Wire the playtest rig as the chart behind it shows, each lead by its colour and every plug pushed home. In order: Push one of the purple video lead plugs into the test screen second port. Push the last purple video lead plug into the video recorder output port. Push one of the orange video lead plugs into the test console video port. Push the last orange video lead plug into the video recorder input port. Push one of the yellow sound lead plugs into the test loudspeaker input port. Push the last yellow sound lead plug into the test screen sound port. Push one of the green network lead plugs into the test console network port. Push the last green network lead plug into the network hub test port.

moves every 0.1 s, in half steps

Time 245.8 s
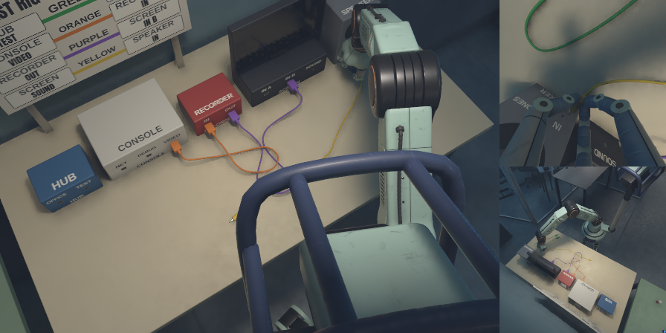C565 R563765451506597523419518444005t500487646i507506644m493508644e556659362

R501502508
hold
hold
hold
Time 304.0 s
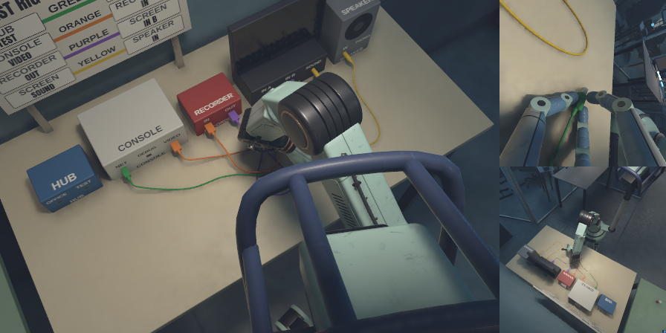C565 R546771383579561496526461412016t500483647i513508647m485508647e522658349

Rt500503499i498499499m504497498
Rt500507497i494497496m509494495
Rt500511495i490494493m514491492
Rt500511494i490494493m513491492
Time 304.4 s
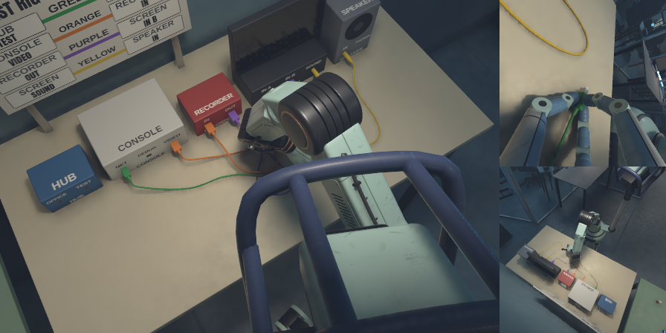C565 R546771383579561496526461412008t500485647i506504644m488508646e522658349

Rt500512494i492495495m513490492
Rt500509496i496497498m511491494
Rt500507497i498499499m509492495
R498502501
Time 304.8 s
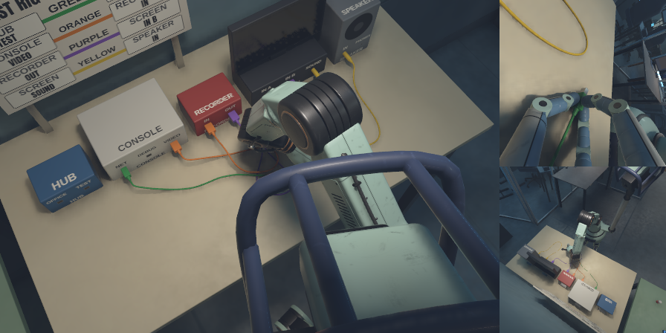C565 R546771383579561496526461412007t500486646i505503643m488508646e522658349

Rt500508496m508491494
hold
R498502501
hold
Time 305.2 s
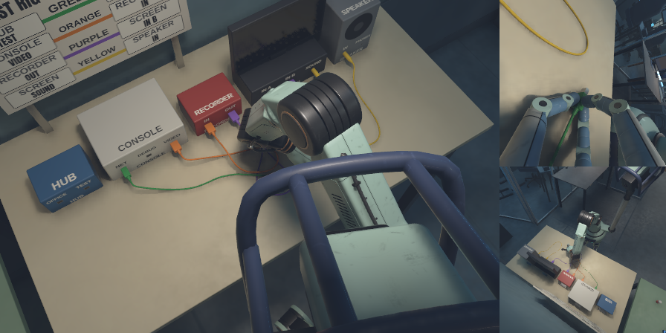C565 R546771383579561496526461412008t500486646i506504643m488508646e521659349

R498500501t500509496i496498499m510489494
R500496500t500510495i495497498m511489493
R500492500t500511495i494496497m512488492
R499484498t500508496i498499499m508490494
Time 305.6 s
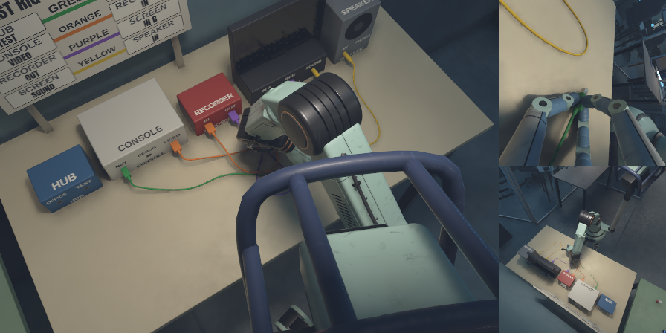C565 R546771383579561496526461412007t500486646i505503643m488508646e522658348

R499476498i499499499
R500470500
R500470500
R500482500
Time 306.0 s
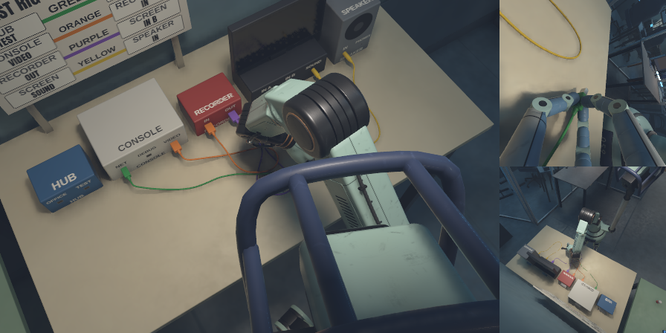C565 R545765383579561496526461412007t500485647i505503643m488508646e524654345

R500494500
hold
Rt500509496i499500500m508489495
R498498501
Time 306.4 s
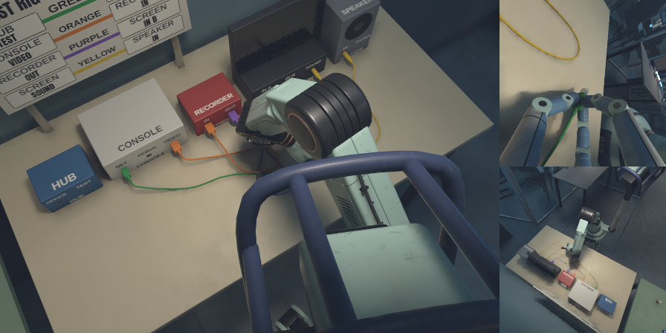C565 R545764383579561496526461412007t500486647i505503643m488508646e524654345

R491480499502496504500
R479464496504492509500
R456460484510484518500
R435464476514476527500t500510495m509489493
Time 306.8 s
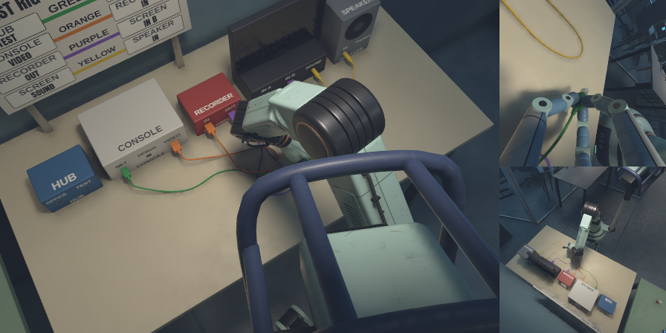C565 R538757381572569506538468413007t500485647i505503643m487507647e526647338

R418470470517472534500t500511495i499499499m510488493
R410476467518470536500t500512494i497498498m511487491
R407482466516470537500t500513494i496497498m512487491
R406488464516470537500t500512494
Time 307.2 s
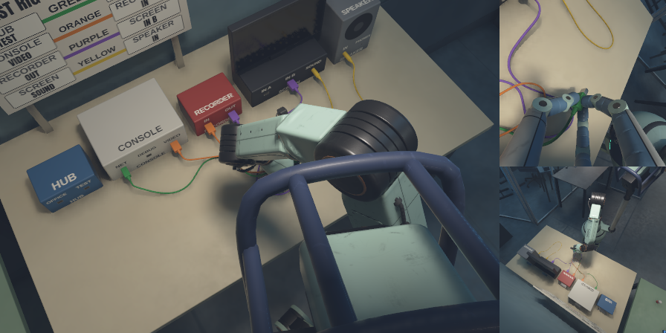C565 R518753375548582530562492422006t500486647i505503643m488507646e532637322

R401496462518468536500i497498498
R392502461518468536500
R389504465516468537500
R388506467517468539500
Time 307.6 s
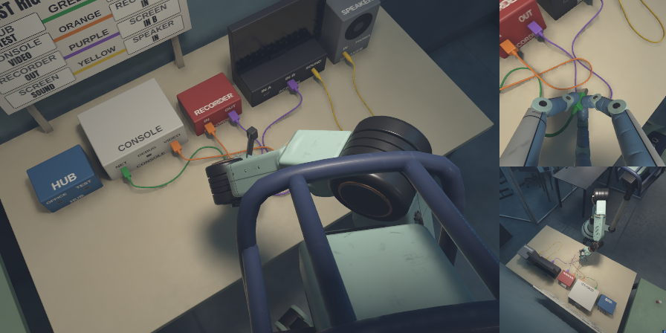C565 R494753367516586549577520440006t500486647i505503643m488507646e536633314

R390506467517468539500
R394506465516470537500
R401508473514472533500i498498499m511486491
R409510476513472531500
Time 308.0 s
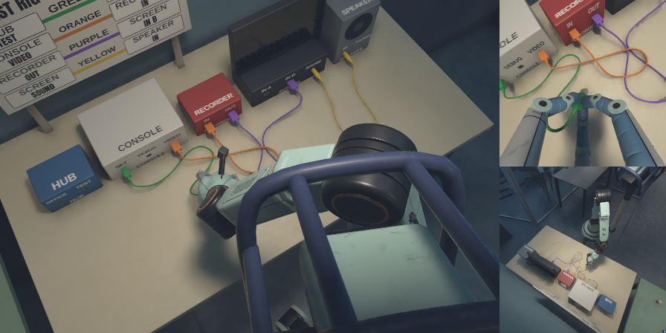C565 R471754361483579559580546461006t500486647i505503643m488507646e532634311

R417512479513474529500
R420512480513476529500
R415514480514476529500
R407516481515474530500
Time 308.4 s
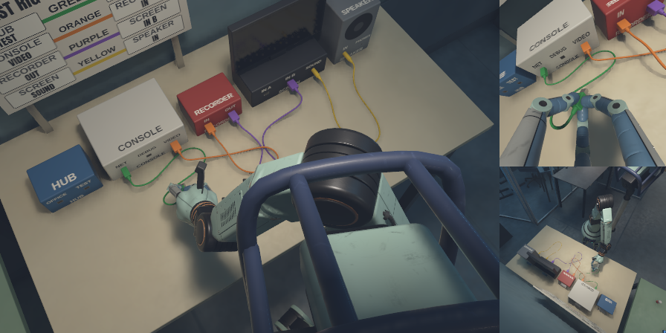C565 R452756356457567561574565480006t500486647i505503643m488507646e523638312

R397516483514472533500i499499499
R389518485515470535500
R385520486518468536500
R385524491518468536500
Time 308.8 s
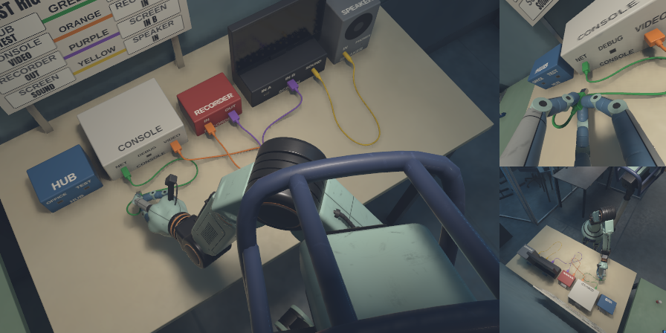C565 R427759353431546555557582503006t500486647i505503643m488507646e507649315

R391524499515470535500
R394522506514472533500
R412520514511478526500
R431522517508484518500i500499500
